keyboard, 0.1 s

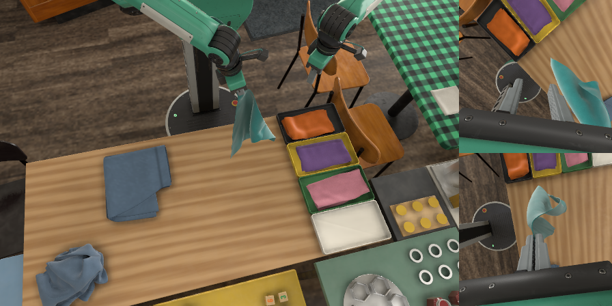R 59 785 561, 27 96 7, 24 0 -97, 2. L 296 789 629, 0 100 0, -61 0 -79, 40. Base. Camera 1293, 3 91 41, 100 -3 0

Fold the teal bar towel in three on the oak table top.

R> a1 j1 L> d1 f3 k1 e4 j1
